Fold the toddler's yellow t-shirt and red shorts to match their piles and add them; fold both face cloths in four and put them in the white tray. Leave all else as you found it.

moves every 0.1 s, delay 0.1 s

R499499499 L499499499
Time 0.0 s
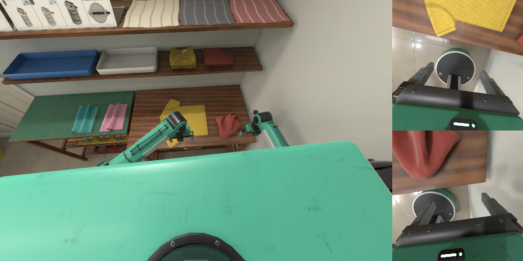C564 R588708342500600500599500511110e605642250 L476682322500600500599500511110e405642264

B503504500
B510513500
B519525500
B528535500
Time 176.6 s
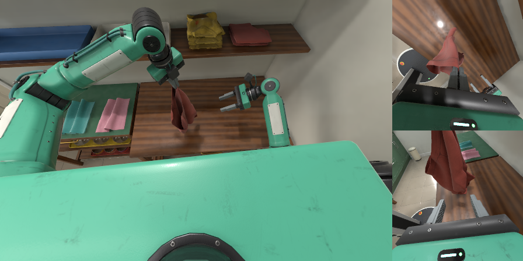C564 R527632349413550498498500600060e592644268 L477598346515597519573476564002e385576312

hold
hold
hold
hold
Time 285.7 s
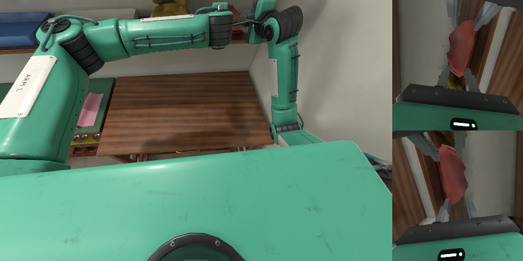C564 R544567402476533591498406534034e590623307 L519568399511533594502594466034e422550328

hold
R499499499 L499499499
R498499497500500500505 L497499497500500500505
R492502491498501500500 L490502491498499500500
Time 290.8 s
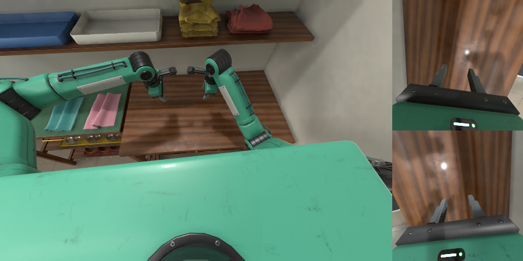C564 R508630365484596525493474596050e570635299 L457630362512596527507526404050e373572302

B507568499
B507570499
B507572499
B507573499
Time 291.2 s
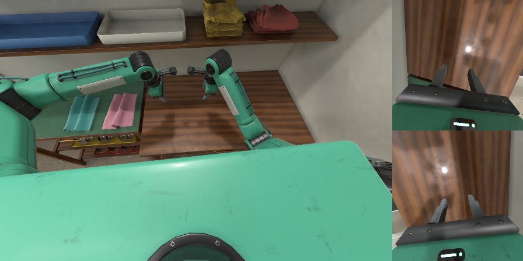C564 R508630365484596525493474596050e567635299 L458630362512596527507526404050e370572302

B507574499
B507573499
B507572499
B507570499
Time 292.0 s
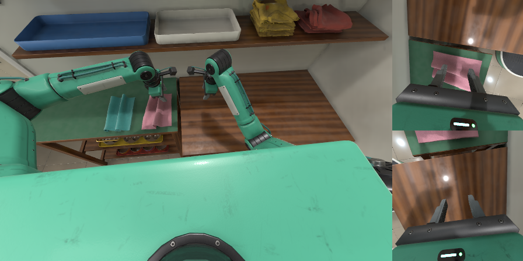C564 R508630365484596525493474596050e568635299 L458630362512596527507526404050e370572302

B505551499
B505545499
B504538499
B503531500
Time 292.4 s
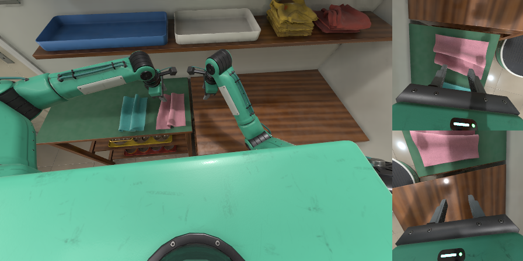C564 R509630365484596525493474596050e570635299 L458630362512596527507526404050e372572302

B502524500
B502516500
B501509500
hold
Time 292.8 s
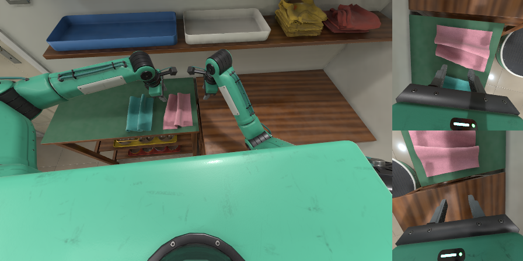C564 R509630365484596525493474596050e568635299 L458630362512596527507526404050e371572302

hold
hold
hold
hold
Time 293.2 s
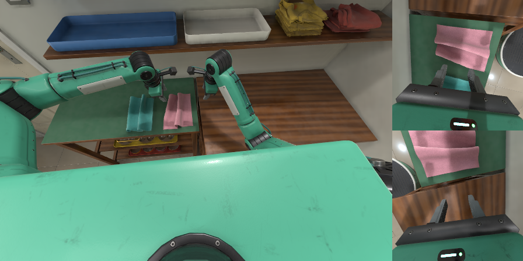C564 R508630365484596525493474596050e567635299 L457630362512596527507526404050e370572302

Re508496505
Re524487513
Re536479519
Re540474521
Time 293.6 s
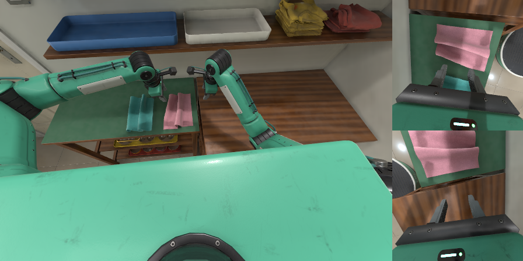C564 R508630365485596525493473596050e576631304 L458630362512596527507526404050e370572302

Re539470522
Re536467522
Re533464521
Re530462520
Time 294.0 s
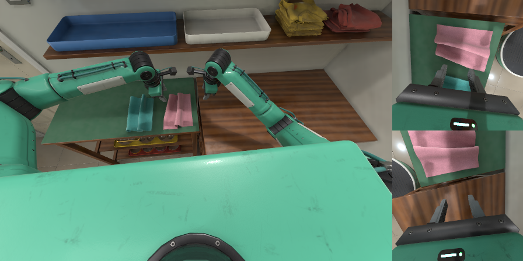C564 R508630365485596525493473596050e591617313 L458630362512596527507526404050e370572302

Re527460519
Re524458519
Re520459517
Re512472511
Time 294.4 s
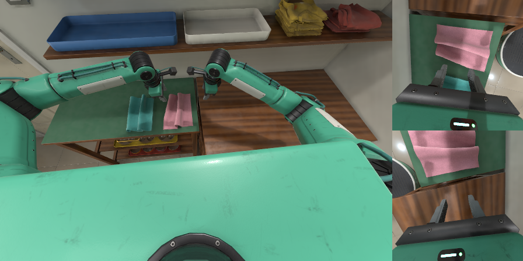C564 R508630365485595525493473596050e601600320 L458630361512596527507526404050e370572302

hold
hold
hold
R500508493499507501497 L500510503500493499503
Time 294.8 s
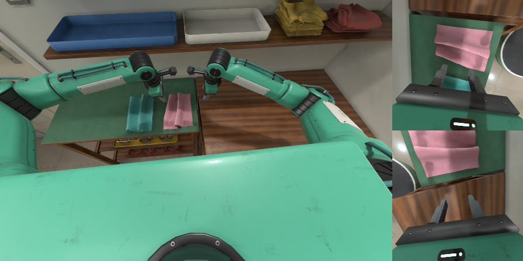C564 R508630365484596525494474596048e602597321 L458630362512596527508526404050e370572302

R499516487498514502495 L501521507499485497495
R498520483498517503500 L501526508498482497500
R498519483498517503497 L501524509499482497497
R497518483498517503500 L503523509499482497500
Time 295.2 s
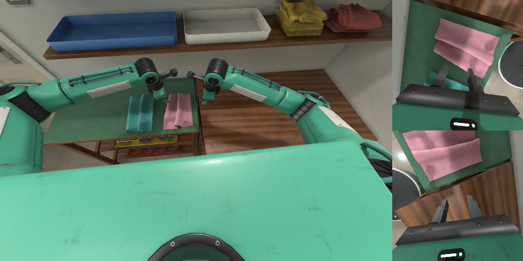C564 R507637359486596525516477596042e602604317 L458640365509596527530523408042e373578303

R496517484498517503497 L504521509499482497497
R496517485498516502500 L505519509499482497500
R496517486498516502500 L505518511499482497500
R495516488499517503500 L506518511499482497500
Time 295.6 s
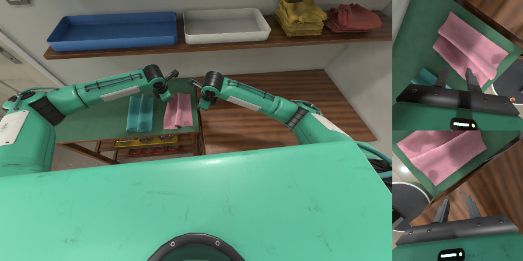C564 R506645353489596526540481590039e599611314 L460648370507596527555519419039e378585305

R495515490499517503495 L506517510499482497495e516510507
R495514492498516503500 L507514510499482497500e517510507
R495513495498516503500 L507512511499482497500e517511506
R494513497498516503500 L508512511499483497500
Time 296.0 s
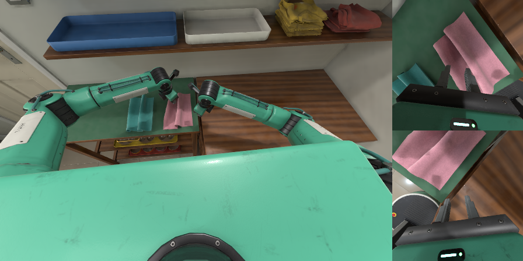C564 R503652350491596526564486576034e596617310 L463656375503596526577514438034e385590307

R493513497497516503500 L509510512499485498500
R493512497497516503500 L509509513499486499500
R492512497498515503500 L510509513499486499500
R492511498498515503500 L511509513499485499500
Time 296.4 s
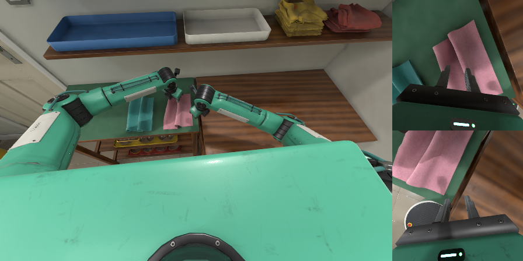C564 R501657349493597524578491562034e591623307 L466660380500597525588512454034e393593310

R491510498498515503500 L513509514499485498500
R491510498498515503500 L515508514500486498500
R490510498498515503500 L516508514500486499500
R490509498498515503500 L516507514499486499500
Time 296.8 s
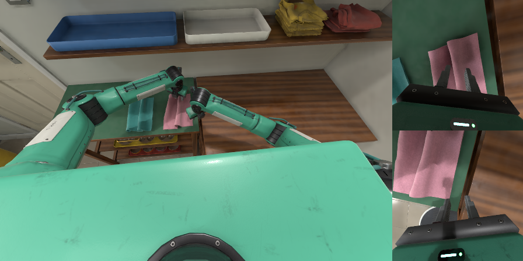C564 R496663349494597522592497540034e585628304 L473665388497597523597509476034e405597313

R490509498498515503500 L516506515499486498500
R489509498498516503500 L517505516499485498500
R488507497498515503500e485507496 L519504517499485499500
R488506497498515503500 L520503517499486499500
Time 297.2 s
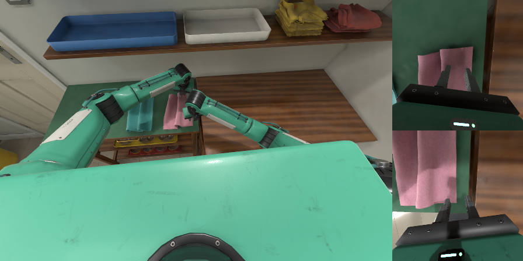C564 R491666348494598520598502518034e579632301 L481667395494598519600506497034e419598317

R488505497498514503500 L519501516500487499500
R492502498499509502500 L512500509500491499500
R497499499500503501500
R500499499
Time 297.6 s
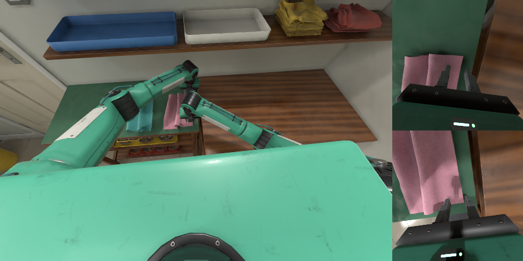C564 R489667348494598519600505507034e574634299 L485668399493598518600505508034e430597318

hold
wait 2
R499499499 L499499499
hold
hold
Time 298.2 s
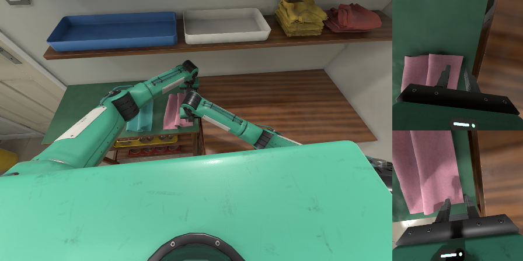C564 R488668348494598519600505508034e574634299 L485668399493598518600505508034e429597318

hold
R500506500 L499506500
R501514501 L499513501
R501516500 L499514501
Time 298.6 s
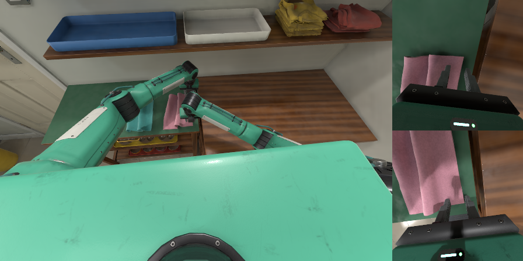C564 R489670348494598519600505508034e575635299 L485671399493598518600505508034e431598318

R501513500 L499511500
R500509499 L499508500
R500507499 L499507499e507499501
R500505499 L500505499
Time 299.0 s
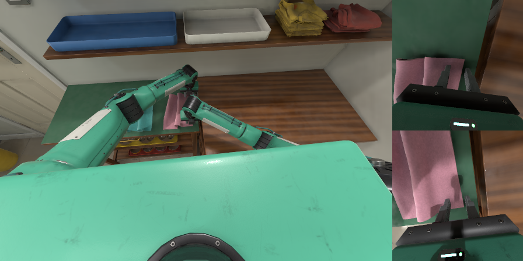C564 R489675348494598519600505508034e575636297 L484675400493598518600505508034e433599317

R500503500 L500503499
hold
R500500499
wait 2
R500501499 L499501499
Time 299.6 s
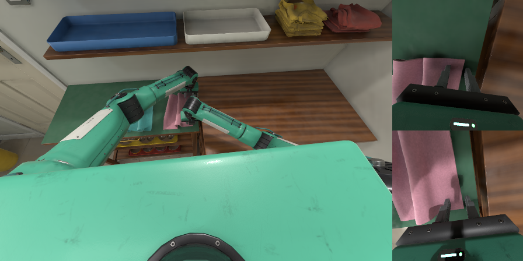C564 R489676348493598519600505508034e575636297 L484676400493598519600505508034e433599317

L499502499
R499501499
R498501499500500500495 L498501499500500500495
R497501499 L497501499
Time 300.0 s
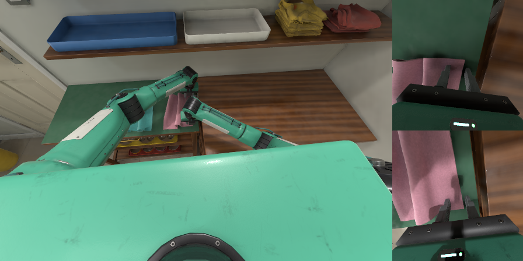C564 R489677349493598519600505508034e575636297 L484677400493598518600506508029e433599318

R497501499500500500491 L497501499500500500495
R497501499 L496501499
R497501499500500500495 L497501499500500499495
R496501499 L496501499
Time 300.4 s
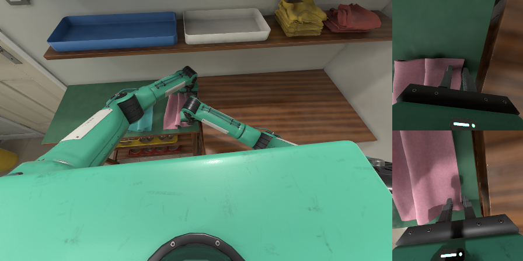C564 R487677349493598519600506508019e574636297 L483677400494598518600505508019e432599318

R497501499500500499495 L497501499500500500495
R496501499 L496502499
R497501499500500500496 L496502499500500500496
R496501499 L495502498
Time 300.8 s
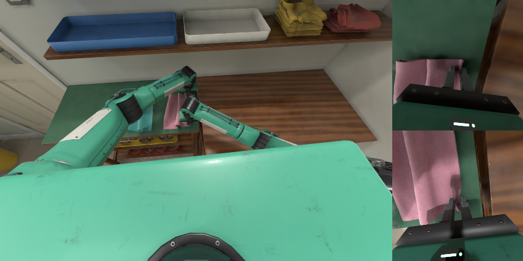C564 R486677349493598519600505508010e572636298 L482677400493598518600505508011e432599318

R496502499500500500497 L495502499500500500496
R495502499 L495502498
R496501498 L496502499
L496502499
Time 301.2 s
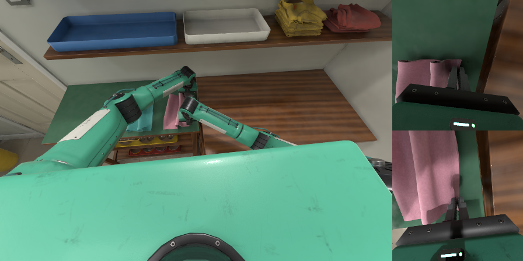C564 R486677349494598519600505508006e571636298 L481676400493598518600505507005e431599318

L496502499500500500495
R497501499
hold
hold
hold
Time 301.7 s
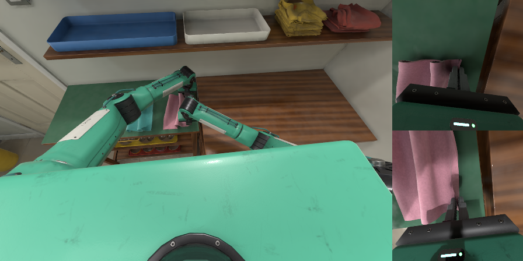C564 R485677348494598519600505508006e571636298 L481676400494598519600505507003e430599317

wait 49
R500495495500499499500 L499496494502499499500
R503489490500499497500 L500490490503498498500
R505485488501499497500 L502485488503498497500
R506483488501498497500 L504482488503498496500
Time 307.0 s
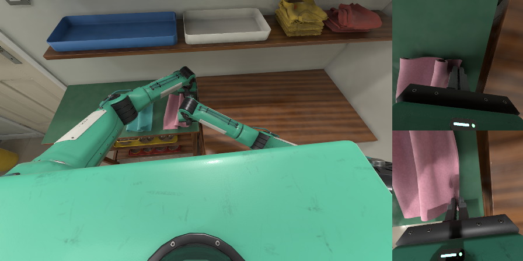C564 R487673345496598519600502509006e573636297 L482673396496598522600502509003e424600316

R507483488501498496500 L505483487503498496500
R506483489501499496500e502496506 L505484487503499497500
R506484489501499496500 L505484488503499497500
R506485489501498497500 L504485489503498497500
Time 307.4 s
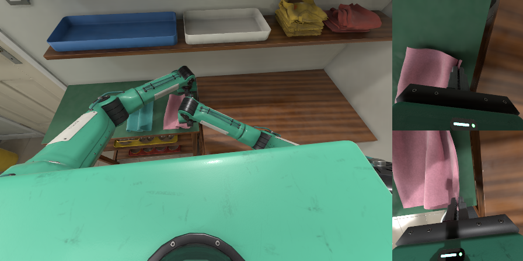C564 R489667341500598521599497511006e574634299 L484667392499597526599498511003e416600315

R504490493500499498500 L503490492
R502496497
L501499499
hold
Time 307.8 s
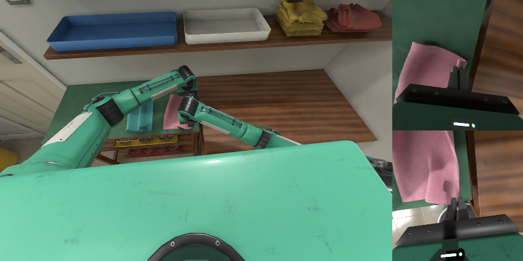C564 R491664339503598521599495512006e574634299 L485664390501596528599495512003e414600314

L500499499501500499500
hold
hold
hold
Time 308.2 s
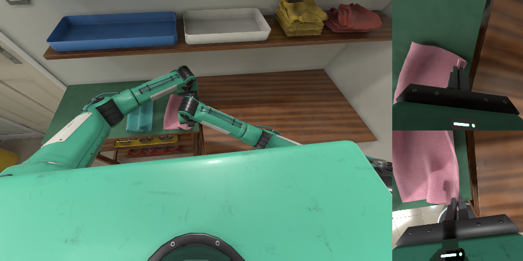C564 R491664339503598521599495512006e574634299 L485664390502596528599495512003e414601314

hold
R504488490501499498500 L503488490501499499500e493496500
R508477480503497497500 L505477480503498497500e485495499
R511471477504497497500 L506471478504497496500
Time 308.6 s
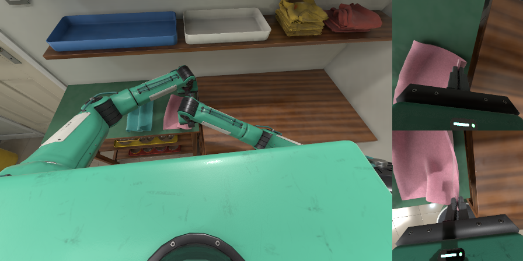C564 R492659335504597523599493514006e575634299 L486659386503595530599493513003e410599313

R512472479503498496500e508491510 L508471479503497496500
R513472483502498496500e513477526 L509472483503497497500
R514471487502497496500e518462539 L509472486503497497500
R517472489502497497500e520456540 L510472487503497497500
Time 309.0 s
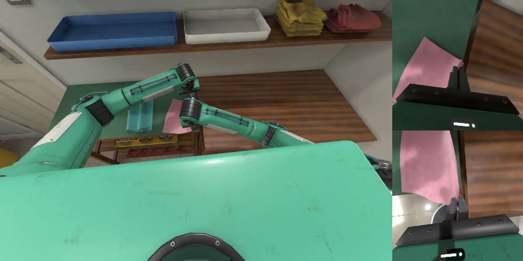C564 R499646327508596528597486518005e581625309 L490646378506593536597486518003e406598313

R517472489502498498500e519457534 L511472488502497498500
R518471489501498498500e517459528 L513471489501498498500
R519470490501498498500e517460524 L514471490501498498500
R521471491501497498500e518459521 L516472490501497498500
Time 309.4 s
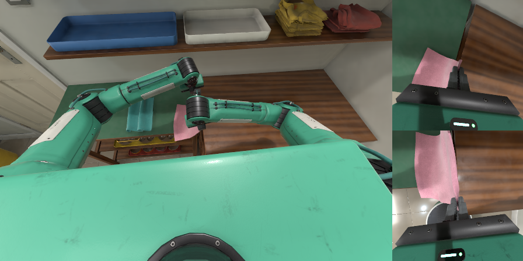C564 R506634323510594531596483520005e588608321 L495634374508592538596484521003e407595315

R522472492501497498500e519458519 L518472490502497498500
R523471494501498498500e521454517 L520471492502497498500
R523471496501498498500e522451514 L520473494501497498500
R524471498502498498500e525449510 L521472496501497498500
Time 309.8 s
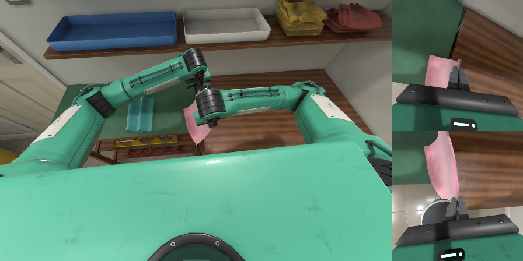C564 R516622322511593534595481524005e596589328 L504622371509591540595480524003e413592318

R524474499501498498500e525451505 L520474498
R515483499e518468502 L513483499501499499500
R505493499e507488500 L504493499
R499499499e501501499
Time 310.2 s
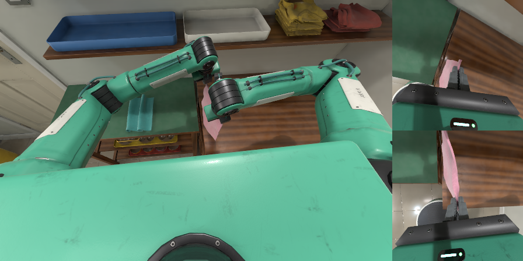C564 R522616322511593535595479525005e603575330 L508617371509591541595480525003e418588321

Re500502499
hold
hold
hold
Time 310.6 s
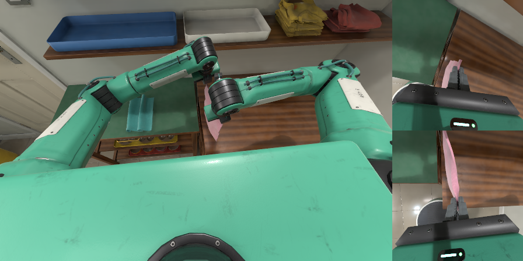C564 R522616322511593534595479525005e603576329 L508617371509591541595479525003e418589320

hold
R499500498501499500500
hold
R499499499500500500500
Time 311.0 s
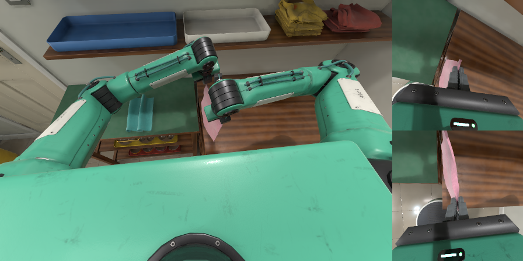C564 R522617321511593535594479526005e603576329 L508617371509591541595479525003e418589320

hold
R499499499
hold
hold
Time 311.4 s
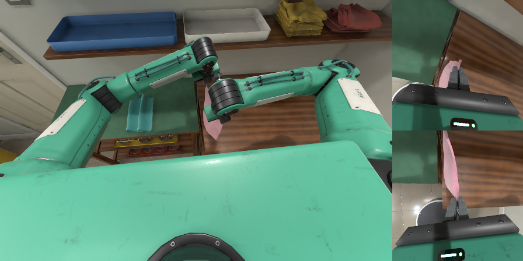C564 R522617322511593535595479525005e603576329 L508617371509591541595479525003e418589320

hold
hold
hold
hold
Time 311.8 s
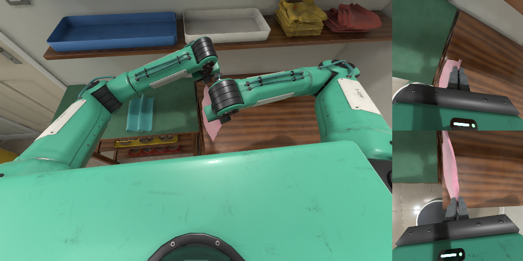C564 R522617322511593535594479525005e603576329 L508617371509591541595479525003e418589320

hold
hold
hold
hold
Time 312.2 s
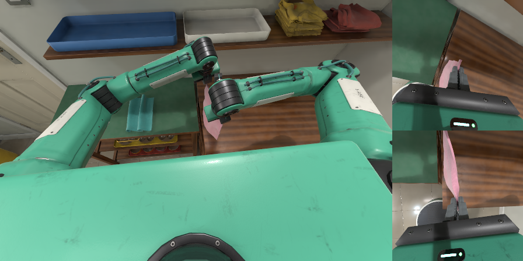C564 R522617322511593535595479525005e603576329 L508617371509591541595479525003e418589320

hold
hold
hold
hold
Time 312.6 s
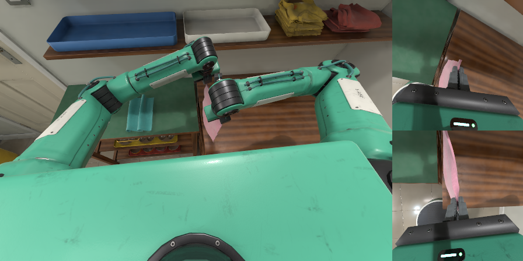C564 R522617322511593535595479525005e603576329 L508617371509591541595479525003e418589320

hold
hold
hold
hold
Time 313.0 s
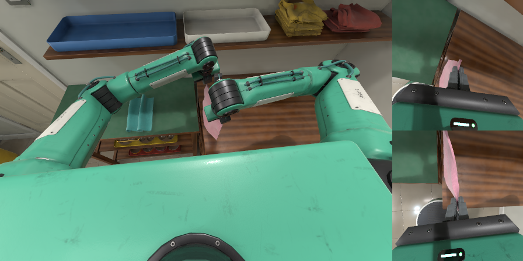C564 R522617322511593535595479525005e603576329 L508617371509591541595479525003e418589320

hold
hold
hold
hold
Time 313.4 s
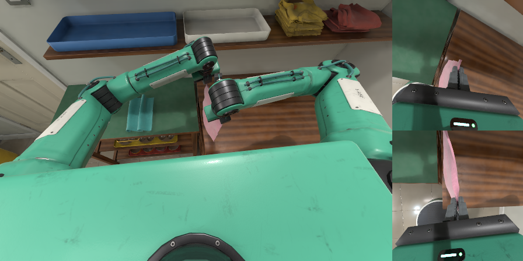C564 R522617322511593535595479525005e603576329 L508617371509591541595479525003e418589320

hold
hold
hold
hold
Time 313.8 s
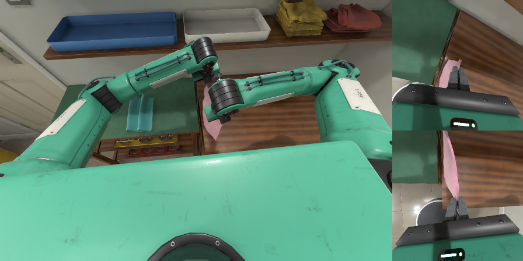C564 R522617322511593535595479525005e603576329 L508617371509591541595479525003e418589320

hold
hold
hold
hold
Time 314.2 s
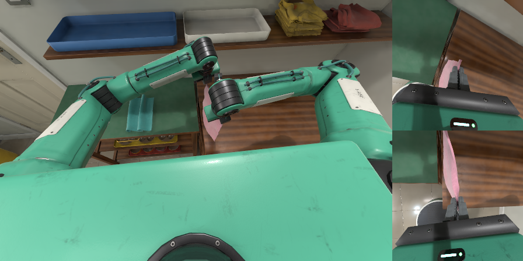C564 R522617322511593535595479525005e603576329 L508617371509591541595479525003e418589320

hold
hold
hold
hold
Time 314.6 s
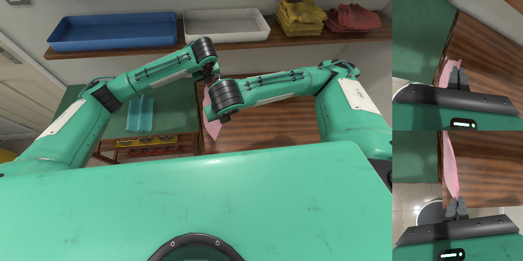C564 R522617322511593535595479525005e603576329 L508617371509591541595479525003e418589320

R509502499500500499500e512489497 L509501500
R518505500499500499500e524480492 L518504501499500499500
R523507501499500499500e528478489 L524508501
R524510501499500499500e527483486 L524511501499500498500
